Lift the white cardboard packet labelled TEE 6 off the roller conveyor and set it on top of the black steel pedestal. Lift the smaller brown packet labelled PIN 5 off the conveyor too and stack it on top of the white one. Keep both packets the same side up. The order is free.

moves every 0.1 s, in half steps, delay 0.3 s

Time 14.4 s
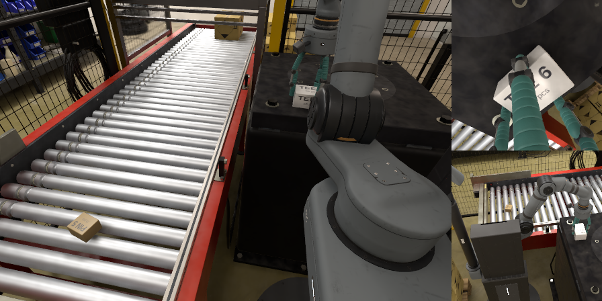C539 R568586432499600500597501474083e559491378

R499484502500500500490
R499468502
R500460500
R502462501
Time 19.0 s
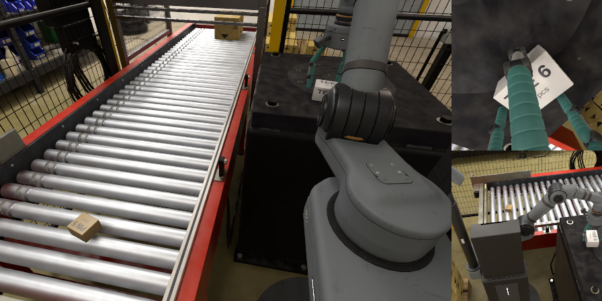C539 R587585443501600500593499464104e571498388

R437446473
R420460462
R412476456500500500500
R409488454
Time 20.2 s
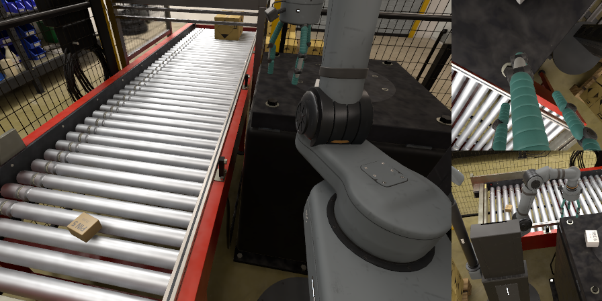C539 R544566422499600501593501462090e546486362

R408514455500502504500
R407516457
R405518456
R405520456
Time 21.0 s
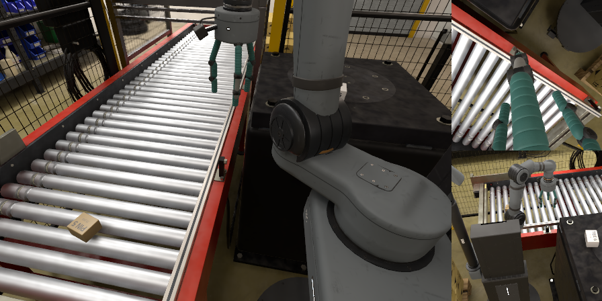C539 R502572401498600501592502461090e528485349

R404526453501502503500
R406528454
R408534455501502503500
R410534456
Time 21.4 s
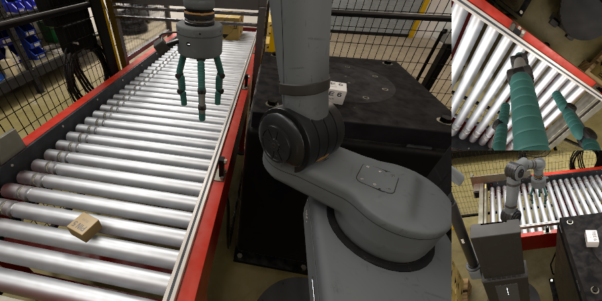C539 R482578392497600501591503459090e517486346

R411532455502500504500
R408532455
R406534459501500503500
R407536462501502503500
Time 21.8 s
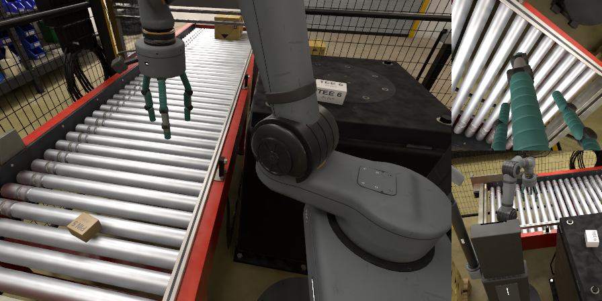C539 R461585382497600501591504458090e504489344

R410538459
R412542456
R411548455502500504500
R411552457
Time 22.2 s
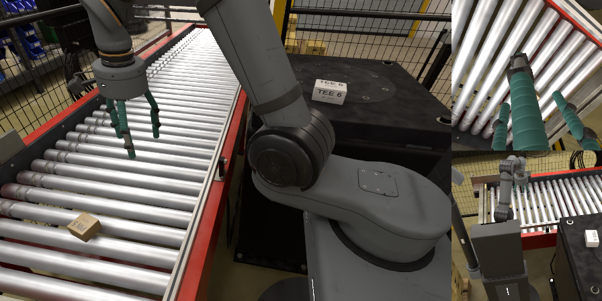C539 R441593373496600502590504457090e490495342

R413552458500502504500
R418556461
R420564467
R425572470502500504500
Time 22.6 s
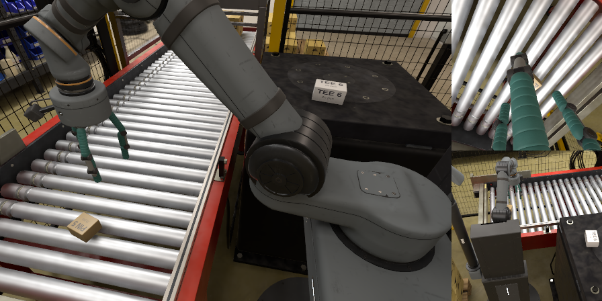C539 R422603363496600503590505457090e475506339

R434578471
R449580477
R466578487
R482564499
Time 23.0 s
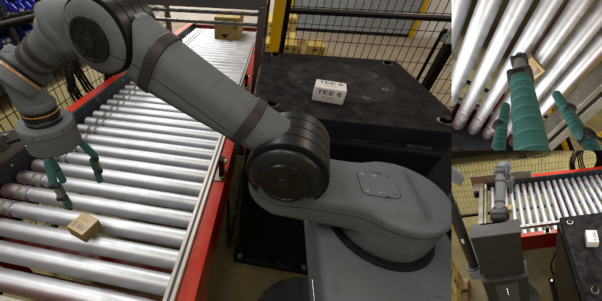C539 R405617354495600502589505456090e461522335

R494548503
R500528504
R501512503
hold
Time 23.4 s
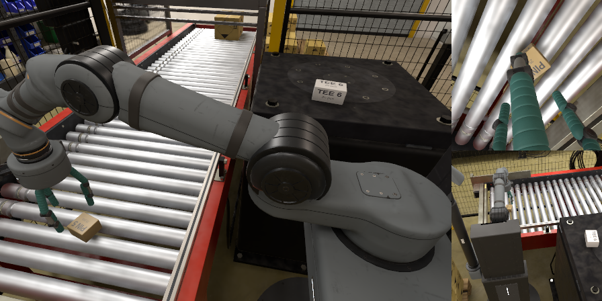C539 R397633350495600503589506456090e454538333

hold
R501502503
R499514509497502501500
R499526518493502500500
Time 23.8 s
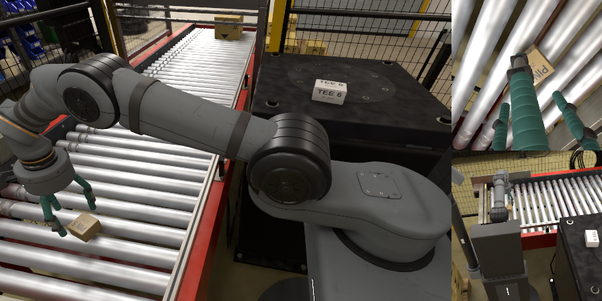C539 R397637351494600503590507456090e454539334

R500538516
R499542509496500502500
R501538498
R500530500500500500460
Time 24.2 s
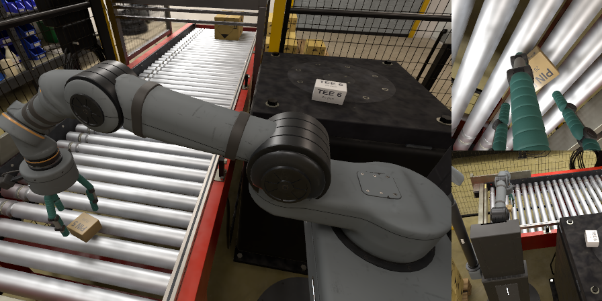C539 R397641353494600500589506455090e454543336

R500520500500500500460
R498510499500500500460
hold
hold
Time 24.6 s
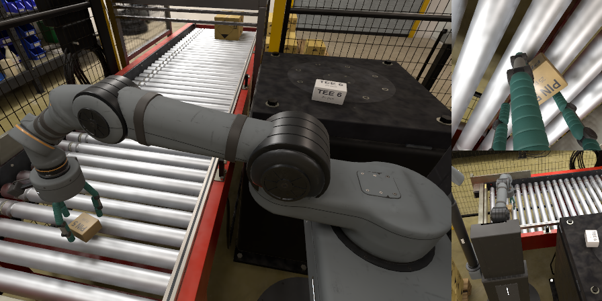C539 R397648353493600499589505455090e453549338

hold
R500500500500500500460
R500500500500500500460
R500498500500500500460
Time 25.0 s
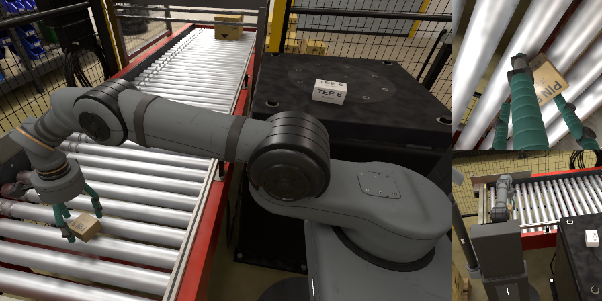C539 R397649353493600499589505455085e453551338

R500484500500500500460
R498464499500500500460
R499442497500500500460
R503432499500500500460
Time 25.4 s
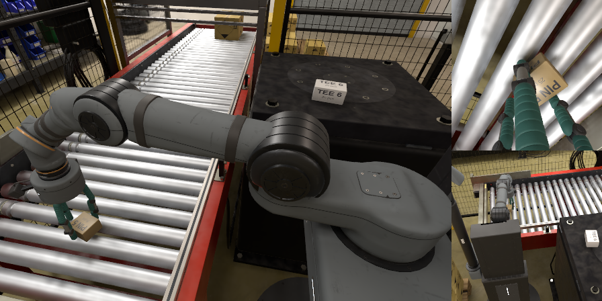C539 R397649353493600499589505455066e453551338

R502430504
R502434504
R501446503
R500460500
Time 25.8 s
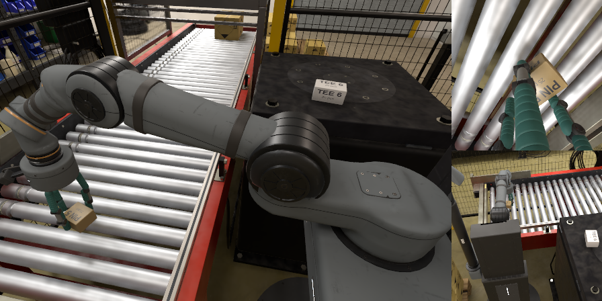C539 R397636353492600499589506455064e454541337

R500480500
hold
hold
hold
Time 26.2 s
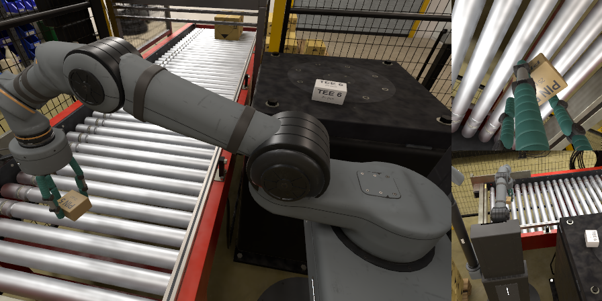C539 R397625353493600499589506455064e456535337

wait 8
R520492509
R543482521
R567470532
R580462538
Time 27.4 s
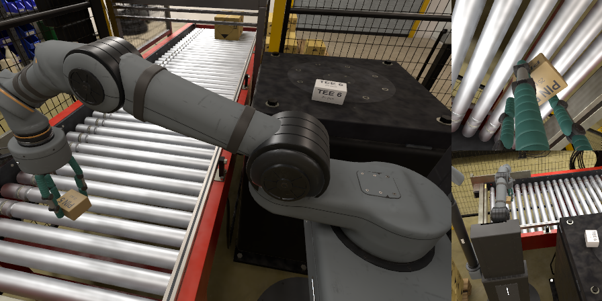C539 R397625354493600499589506455064e456535337

R587460542501498498500
R591458546
R592456545e564438528
R594454541
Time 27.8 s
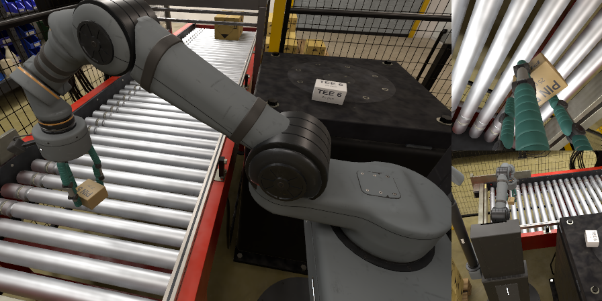C539 R410620360492600499589507455064e464519340

R595456544499498497500
R596460547
R593462550499498497500
R591460551
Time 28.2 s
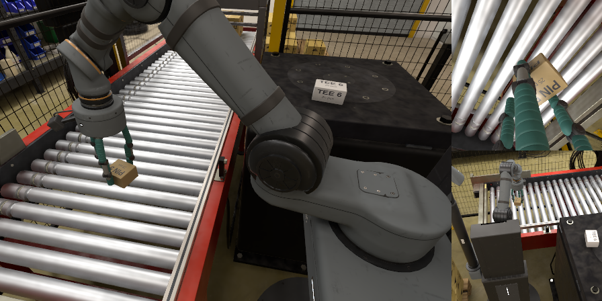C539 R429610369491600500589508456064e479504345

R593458547499498495500
R596458547500498496500
R593456543499498497500
R591454539499498497500
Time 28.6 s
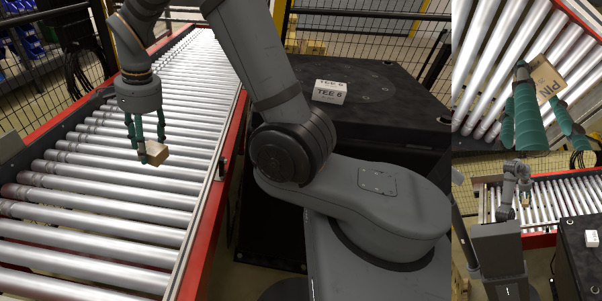C539 R450601380491600500590508457064e494495349

R591450539499498497500
R592448540499498497500
R596452542499498497500
R596458542499498497500
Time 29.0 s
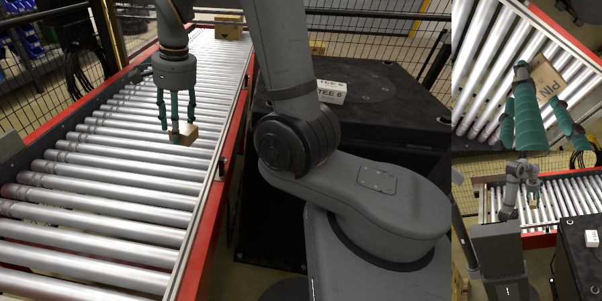C539 R470592389492600501591507458064e509489350

R596460542501498498500
R593460543500498500500
R594460546498498499500
R592460549499498497500
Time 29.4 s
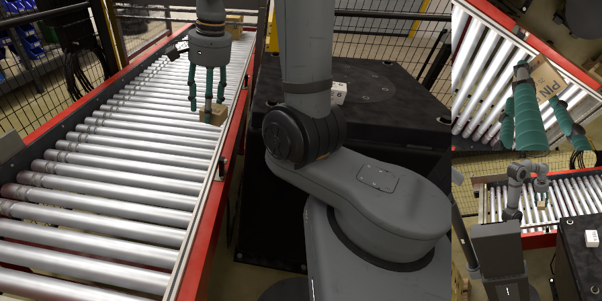C539 R490581398493600501591507460064e522486349

R592464549501498498500
R595468548
R594468548500498500500
R593468547
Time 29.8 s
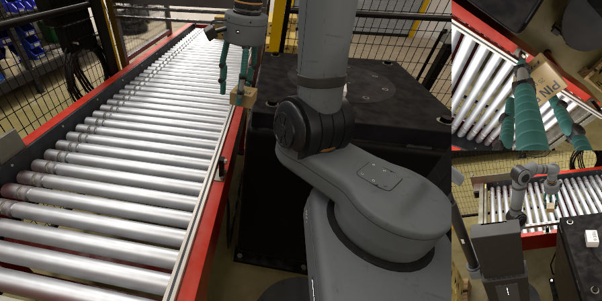C539 R510573408492600501592507461064e533485352

R593470547501498498500
R596474547
R597476545
R599474541500498500500
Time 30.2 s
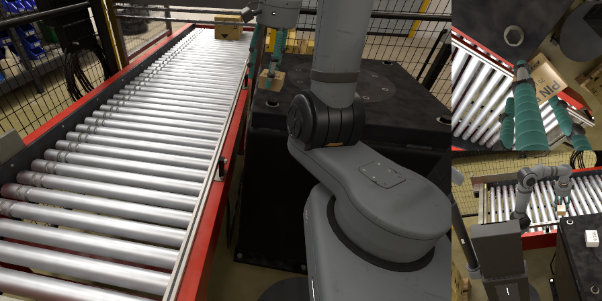C539 R530565418492600501592508463064e542485359

R603478542
R604486545501498498500
R603498549
R598508550
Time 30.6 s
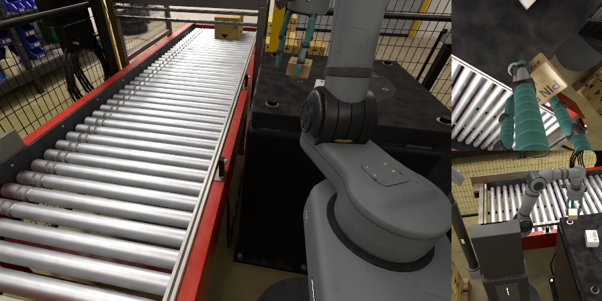C539 R552560428493600501593507464064e553487368

R585524545
R567538537503498499500
R541552524
R522562513
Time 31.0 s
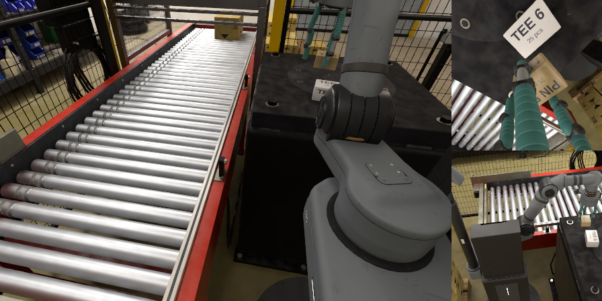C539 R574558438493600501593507465064e566493380

R506554506
R498540503
R496520502
R497506501
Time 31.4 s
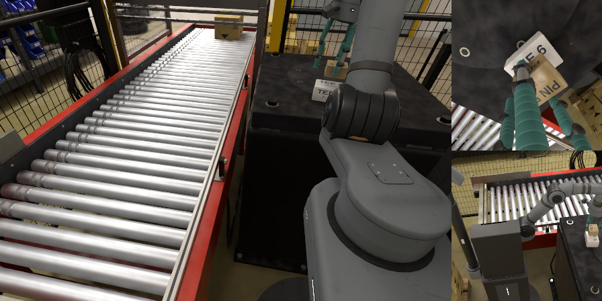C539 R585569444493600501594507466064e572497386

hold
hold
hold
R500502500
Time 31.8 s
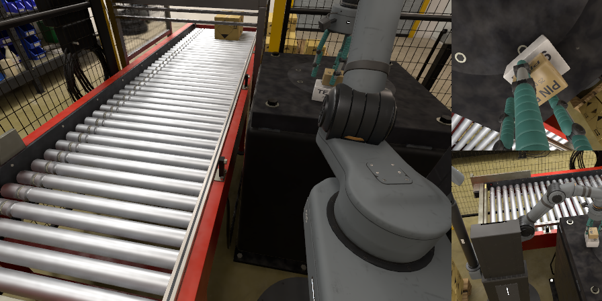C539 R584575444493600502594507466064e572497387

R500504500
R500506500
R500506500
R500508500
R500510500
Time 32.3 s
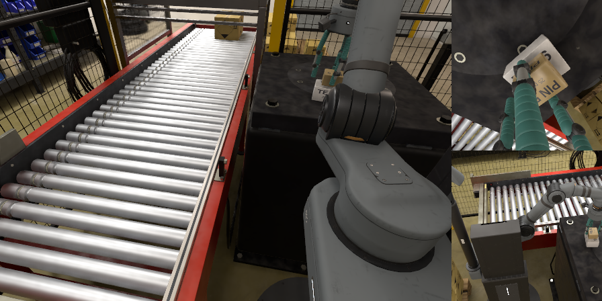C539 R584575444493600502594507466064e571497387

R500500500
hold
hold
hold
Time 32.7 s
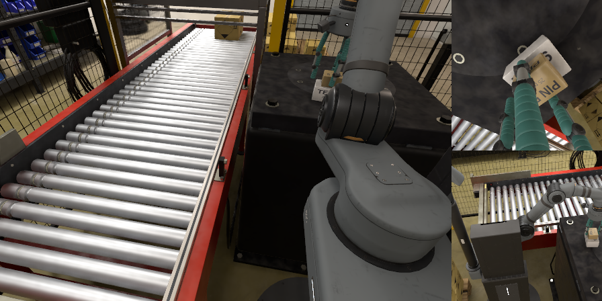C539 R584576444494600502594507466064e571498387

hold
hold
hold
R500500500500500500524
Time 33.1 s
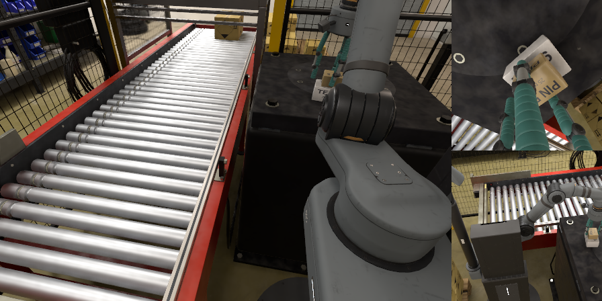C539 R584576444493600502594507466064e571497387

hold
hold
hold
hold
hold
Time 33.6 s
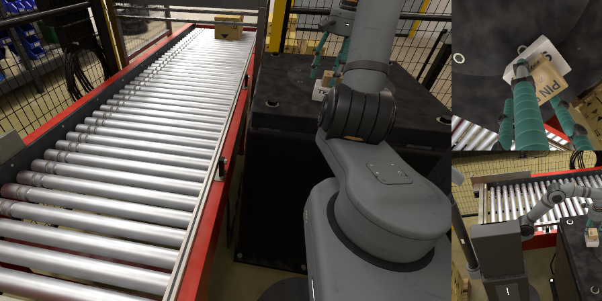C539 R584576444493600502594507466073e571498387

R500498500
R500484500
R501464498
R499442495
